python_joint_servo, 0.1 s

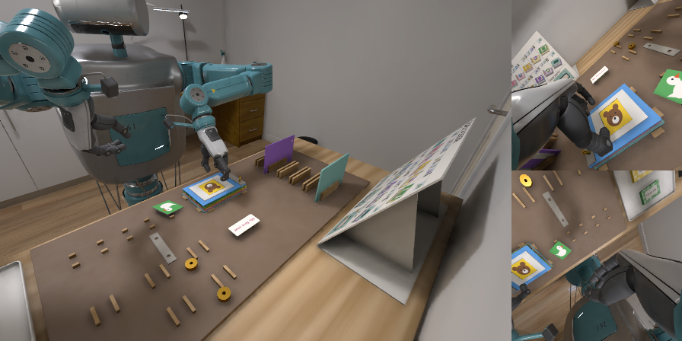R joints 130 44 -101 97 -45 97 -46, 445 -142 1012, -37 75 -54, -12 -62 -78, 12, tips 15 33 125, 21 60 125, 4 61 126. L joints 109 27 -97 120 53 -86 98, 513 54 866, 1 -3 -100, -100 -1 -1, 35, tips 16 -12 111, 16 -81 112, 6 -43 69. Torso joints 176. Base. Camera 986 -276 1230, -59 62 -52, 71 70 4
right.servo_j([2.276, 0.768, -1.758, 1.697, -0.783, 1.695, -0.795])
right.gripper.move(0.012)
right.move_thumb(0.015, 0.033, 0.125)
right.move_index(0.021, 0.060, 0.125)
right.move_middle(0.004, 0.061, 0.126)
left.servo_j([1.905, 0.469, -1.698, 2.097, 0.925, -1.497, 1.706])
left.gripper.move(0.035)
left.move_thumb(0.016, -0.012, 0.111)
left.move_index(0.016, -0.081, 0.112)
left.move_middle(0.006, -0.043, 0.069)
torso.move(0.176)
base.move(0.000, 0.000, 0.000)

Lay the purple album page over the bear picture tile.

right.servo_j([2.277, 0.768, -1.758, 1.698, -0.782, 1.695, -0.793])
right.move_middle(0.004, 0.060, 0.125)
left.servo_j([1.938, 0.471, -1.664, 2.098, 0.977, -1.518, 1.685])
left.move_thumb(0.016, -0.013, 0.111)
left.move_middle(0.006, -0.043, 0.073)
